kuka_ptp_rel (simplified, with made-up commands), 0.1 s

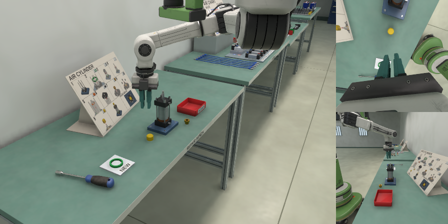R joints 48 85 -106 101 -98 75 102, 762 27 193, -1 1 -100, -74 -67 0, 15. Torso joints 570. Base. Camera -52 676 684, 65 -61 -45, -68 -73 1

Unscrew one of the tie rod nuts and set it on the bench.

PTP_REL {A1 2.17, A2 0.76, A3 0.67, A4 -1.09, A5 0.95, A6 0.45, A7 2.77}
